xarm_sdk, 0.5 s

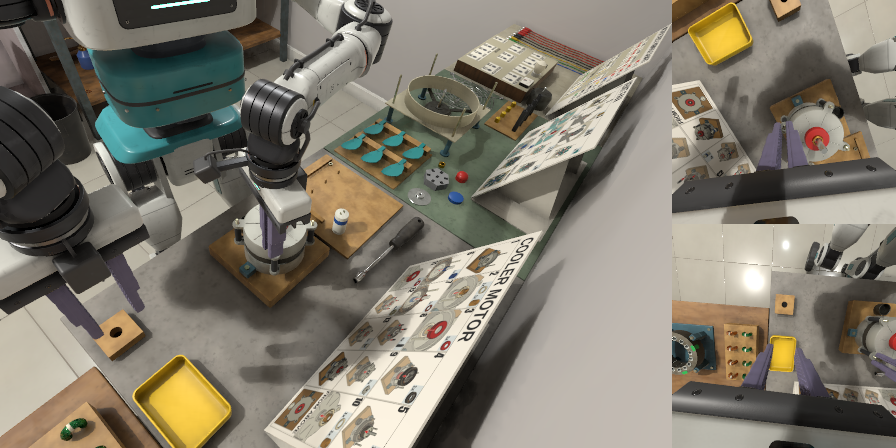R 521 -287 200, 0 0 -100, -13 99 0, 39. L 501 -49 135, 0 0 -100, -99 10 0, 9. Base. Camera 815 -254 654, -43 48 -76, 62 77 13
right.set_servo_cartesian([521.4, -286.9, 200.1, 179.9, 0.1, -172.5])
right.set_gripper_position(262)
left.set_servo_cartesian([501.2, -48.8, 134.9, 179.8, 0.0, -95.9])
left.set_gripper_position(61)
base.move(0.0, 0.0, 0.0)

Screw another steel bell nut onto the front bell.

right.set_servo_cartesian([521.4, -287.0, 200.1, 179.9, 0.1, -172.5])
left.set_servo_cartesian([501.0, -47.8, 128.8, 179.8, 0.0, -95.9])
left.set_gripper_position(0)
base.move(-0.1, 0.1, 0.0)
